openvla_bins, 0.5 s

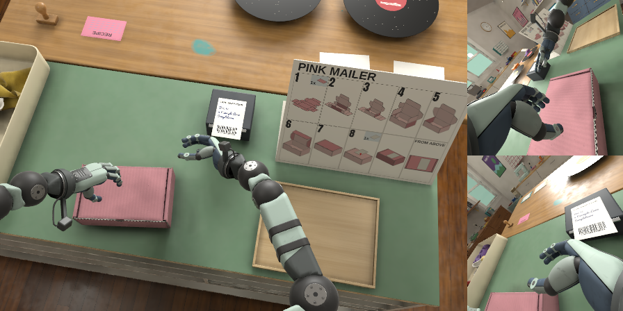R -120 -16 1066, -99 4 17, 11 -60 79, 39, tips 13 14 104, 20 65 106, 5 65 105, -8 34 56. L -297 82 1023, 16 41 90, -73 66 -18, 44, tips 13 -11 104, 18 -67 105, 3 -68 105, -10 -68 102. Base. Camera 1100, 1 -38 -92

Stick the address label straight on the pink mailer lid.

143 129 131 88 122 177 124 128 128 128 128 128 128 128 128 128 128 128 128 123 123 129 131 128 142 138 128 128 128 128 128 128 128 128 128 128 128 128 128 128 128
